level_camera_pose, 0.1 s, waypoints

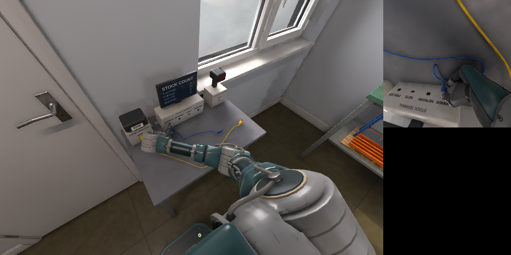R -106 632 490, 22 14 97, -3 99 -14, 0, tips 14 35 124, 16 54 125, 6 45 63, -10 43 56, -22 42 51. Base. Head -33 52. Camera 673, 0 79 61, 100 0 0
R474658372522514597497599486000t500500500i500500500m500500500r500500500l500500500 B500500500 E500500

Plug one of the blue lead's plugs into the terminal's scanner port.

R473658372523514596496599486000t503512496i502487495l501499500
